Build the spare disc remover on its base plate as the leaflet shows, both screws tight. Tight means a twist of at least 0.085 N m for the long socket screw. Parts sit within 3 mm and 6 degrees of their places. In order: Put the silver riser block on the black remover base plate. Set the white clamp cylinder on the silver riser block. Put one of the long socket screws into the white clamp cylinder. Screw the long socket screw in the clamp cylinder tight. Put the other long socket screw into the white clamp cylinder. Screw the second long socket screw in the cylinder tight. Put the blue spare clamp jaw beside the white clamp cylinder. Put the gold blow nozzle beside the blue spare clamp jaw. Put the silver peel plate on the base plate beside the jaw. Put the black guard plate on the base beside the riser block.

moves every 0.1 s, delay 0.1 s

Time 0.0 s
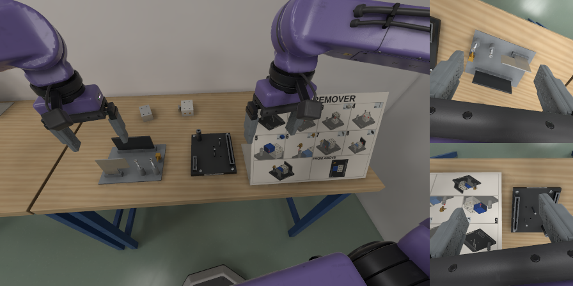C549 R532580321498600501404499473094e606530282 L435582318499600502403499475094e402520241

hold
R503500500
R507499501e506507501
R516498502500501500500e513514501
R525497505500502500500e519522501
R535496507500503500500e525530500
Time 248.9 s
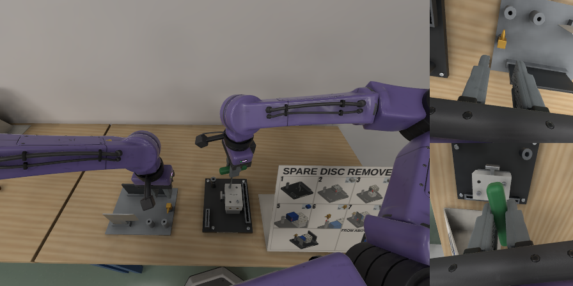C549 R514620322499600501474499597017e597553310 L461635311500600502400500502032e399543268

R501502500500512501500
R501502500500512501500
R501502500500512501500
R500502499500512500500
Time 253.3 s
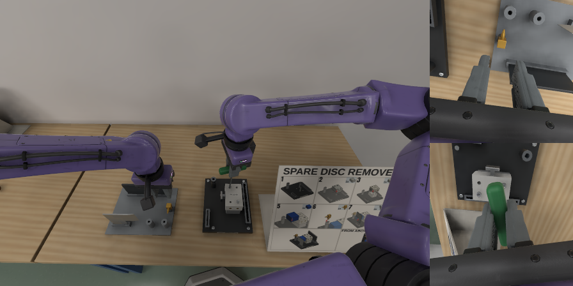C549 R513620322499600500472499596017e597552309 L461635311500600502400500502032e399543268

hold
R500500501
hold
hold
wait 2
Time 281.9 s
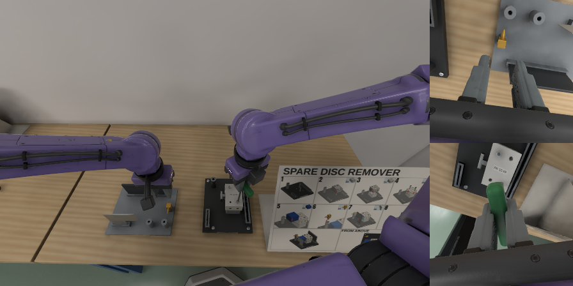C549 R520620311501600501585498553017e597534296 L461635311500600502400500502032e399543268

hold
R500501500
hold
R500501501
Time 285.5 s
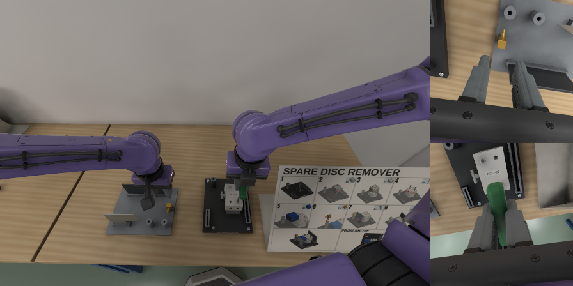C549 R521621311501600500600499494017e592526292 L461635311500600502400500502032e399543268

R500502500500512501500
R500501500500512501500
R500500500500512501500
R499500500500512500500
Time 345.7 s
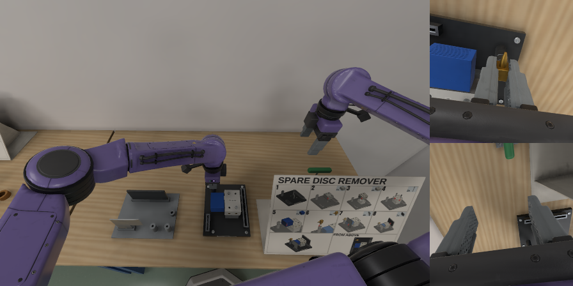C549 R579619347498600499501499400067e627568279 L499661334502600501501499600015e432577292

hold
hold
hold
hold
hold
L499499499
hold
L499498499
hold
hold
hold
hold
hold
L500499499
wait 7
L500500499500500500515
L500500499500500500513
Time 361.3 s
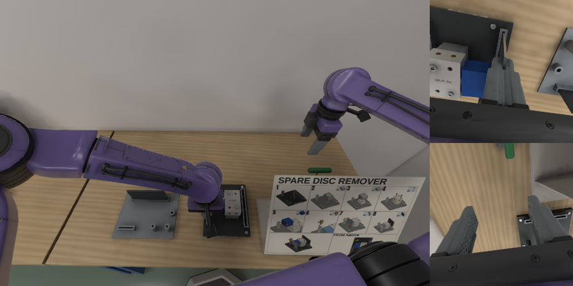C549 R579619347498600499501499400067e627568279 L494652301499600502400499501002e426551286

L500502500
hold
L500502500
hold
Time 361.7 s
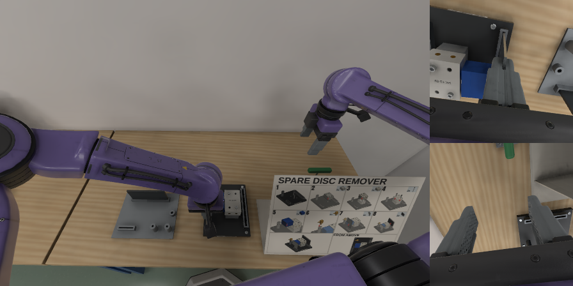C549 R579619347498600499501499400067e627568279 L494652301499600502400499501002e426552286

L500501500
L500501500
L500501500
L500502500
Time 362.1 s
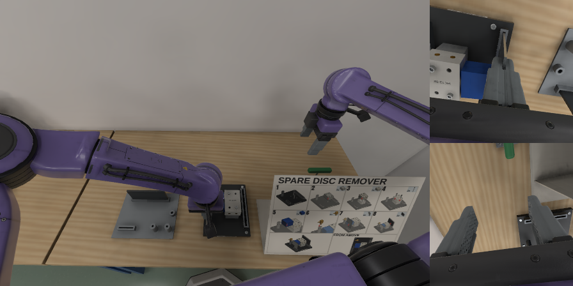C549 R579619347498600499501499400067e627568279 L495653301499600502400499501002e427552287

hold
L500501500
L500501500
L500501500
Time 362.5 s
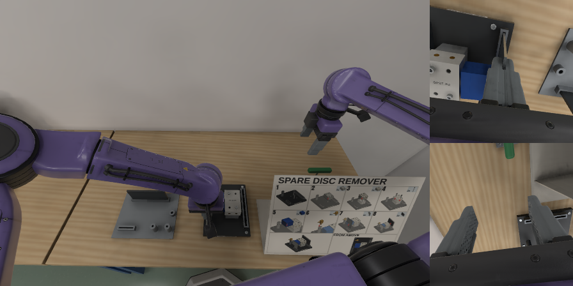C549 R579619347498600499501499400067e627568279 L495653301499600502400499501002e427552287

L500501500
L500501500
L500502500
L500503500e498504501
hold
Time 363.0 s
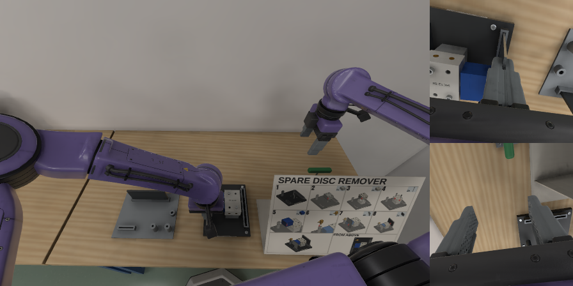C549 R579619347498600499501499400067e627568279 L495654301499600502400499501002e427553287

L500501500
L500501500
L500502500
L500502500
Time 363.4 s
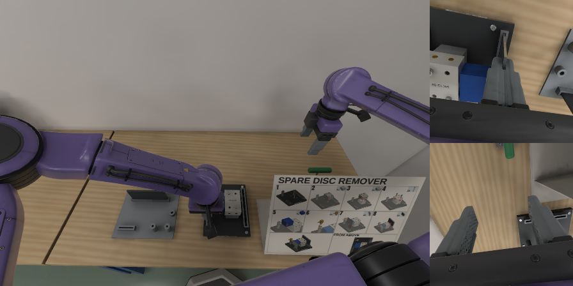C549 R579618347498600499501499400067e627568279 L495655301499600502400499501002e427554287

L500502500
hold
L500501500
L500501500
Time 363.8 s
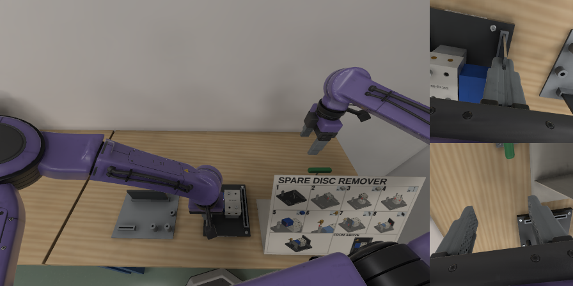C549 R579618347498600499501499400067e627568279 L495656301499600502400499501002e427554288

L499502500
L499502500
L500502500
hold
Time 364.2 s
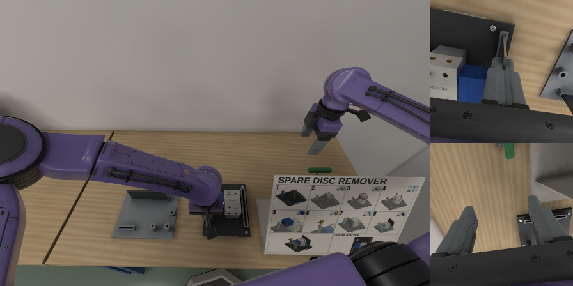C549 R579618347498600499501499400067e627568279 L494656301499600502400499501002e427555288

L500501500
L500501500
L500502500
hold
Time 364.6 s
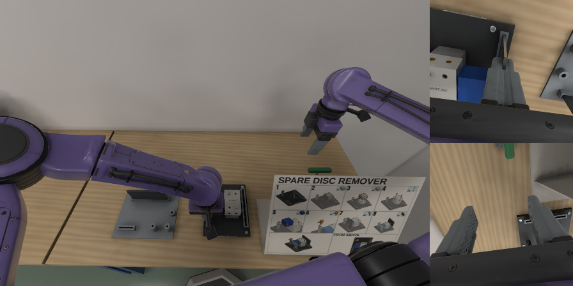C549 R579618347498600499501499400067e627568279 L495657301499600502400499501002e427555288

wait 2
L500501500
L500503500
L500504500
hold
L500505500
hold
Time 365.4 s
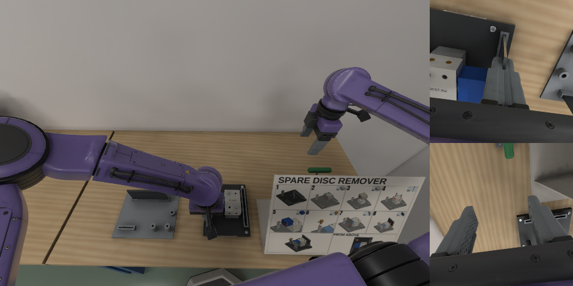C549 R579618348498600499501499400067e627568279 L495657302499600502400499501002e428555288

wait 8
L500501500
L499502500
L499501500
L499500499
L499499499
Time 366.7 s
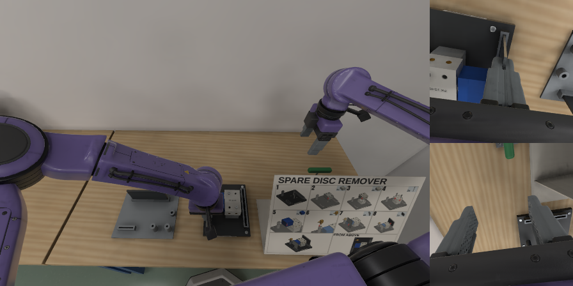C549 R579618347498600499501499400067e627568279 L495657301499600502400499501002e427555288

L500498500
L500497500
L500496500
hold
hold
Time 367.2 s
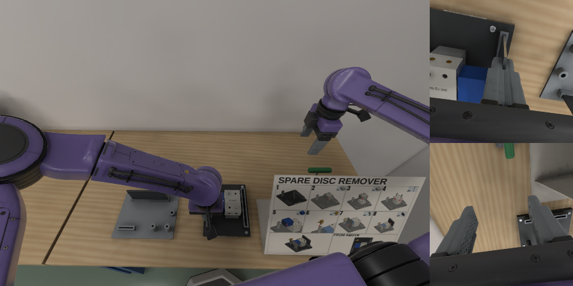C549 R579618347498600499501499400067e627568279 L494656301499600502400499501002e427554287

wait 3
L500500500
L500501500
L500502499
L500503499
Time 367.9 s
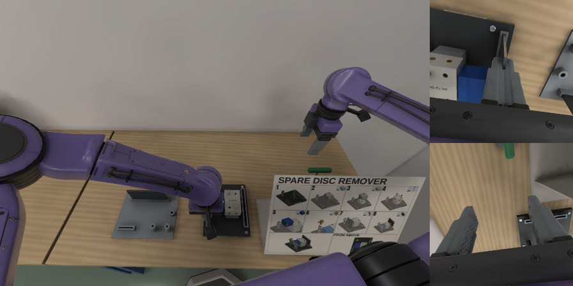C549 R579618347498600499501499400067e627568279 L494656301499600502400499501002e427554288

L500503500
L499503500
hold
hold
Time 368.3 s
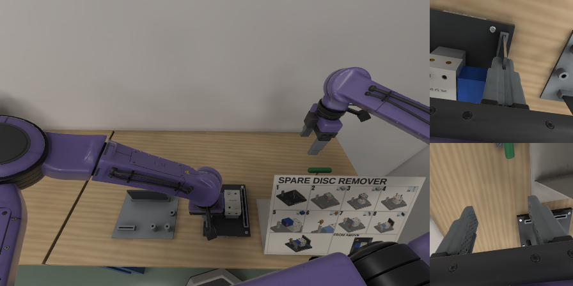C549 R579618347498600499501499400067e627568279 L494657301499600502400499501002e427554288

L499502500
L500500500
hold
hold
hold
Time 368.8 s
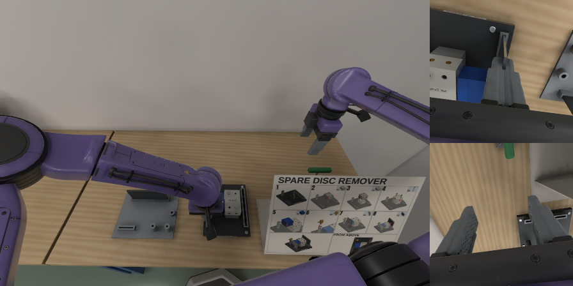C549 R579619347498600499501499400067e627568279 L494657301499600502400499501002e428554288

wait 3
L500503500
L500506500
L500508500
L499509500
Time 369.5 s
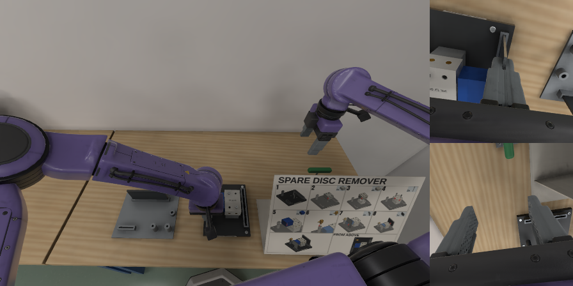C549 R579618348498600499501499400067e627568279 L495657302499600502400499501002e428554288

hold
L499510500
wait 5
L499509500
hold
L499510500
hold
hold
hold
L500503500
L499506500
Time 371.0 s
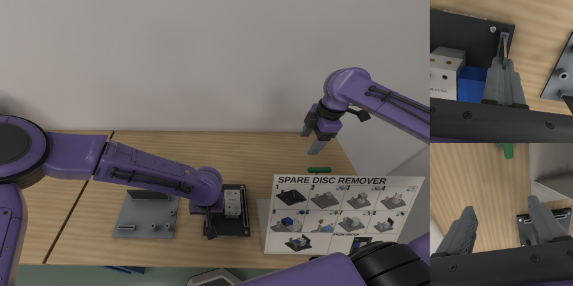C549 R579618348498600499501499400067e627568280 L495657302499600502400499501002e428554288

hold
L499504500
hold
hold
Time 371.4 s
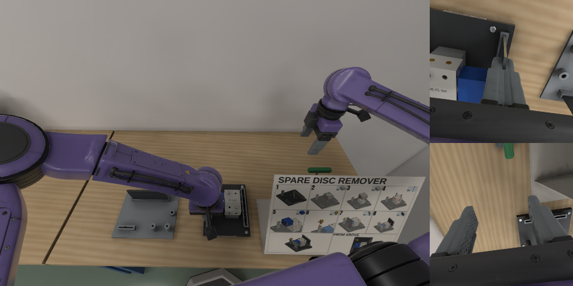C549 R579618348498600499501499400067e627568279 L495657302499600502400499501002e428554288

hold
L500500501
hold
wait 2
L500499500
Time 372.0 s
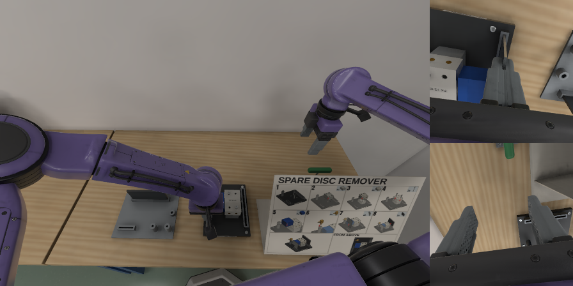C549 R579618347498600499501499400067e627568279 L495657301499600502400499501002e428554288

hold
hold
hold
L500500500500500500524
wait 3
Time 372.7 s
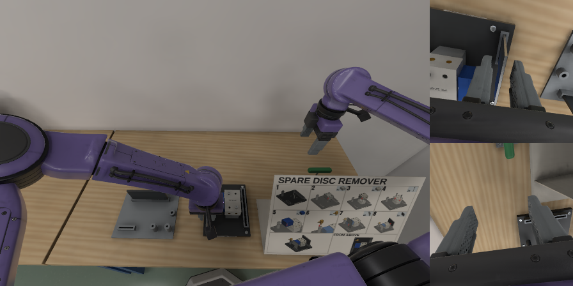C549 R579618347498600499501499400067e627568279 L495657301499600502400499501026e428554288

hold
hold
L499500499
L499497499
L499490500
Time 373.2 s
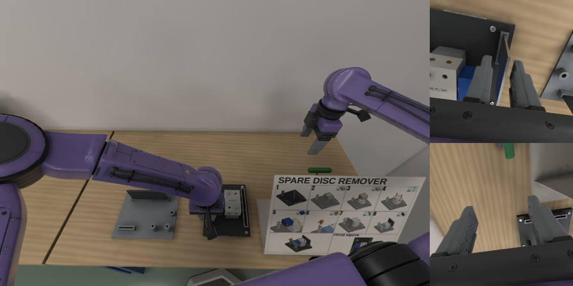C549 R579618347498600499501499400067e627568279 L494657301499600502400499501026e428553288

L500483500
L500478500
L501477500e493490494
L500480501e493492495
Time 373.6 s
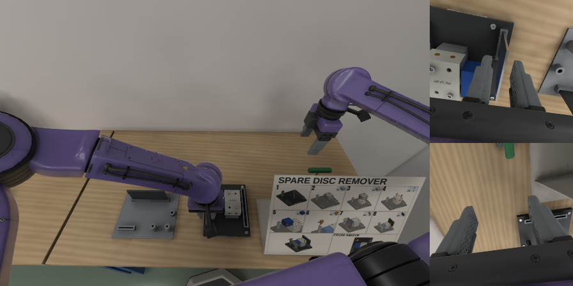C549 R579618347498600499501499400067e627568279 L495650301499600502400499501026e427549286

L499487501
L499493500
hold
hold
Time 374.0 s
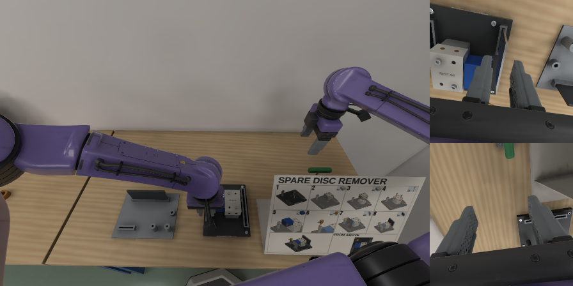C549 R579618347498600499501499400067e627568279 L494647302499600502400499501026e426548285

L500500500
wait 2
L498500500500502500500
L496500501499504500500
L492499502499508501500
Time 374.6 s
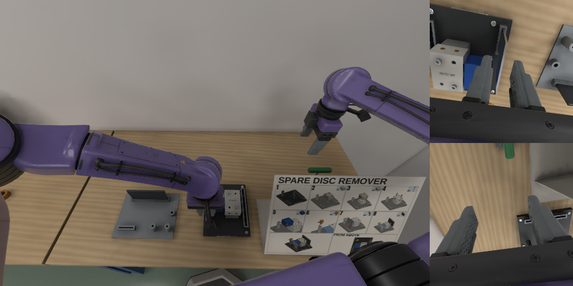C549 R579618347498600499501499400067e627568279 L494647302499600502400499503026e425548285

L488499504498511501500
L483499506498515502500
L479499507498518502500
L476499509498520503500e481509498
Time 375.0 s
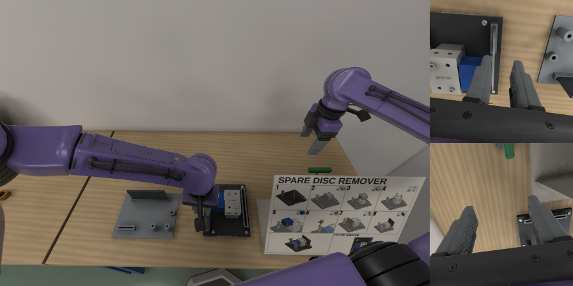C549 R579618347498600499501499400067e627568279 L490646303498600500401498515026e422549284

L474500510497521503500e481511498
L473500511497522504500e482511498
L473501512497522503500
L474501511497522503500
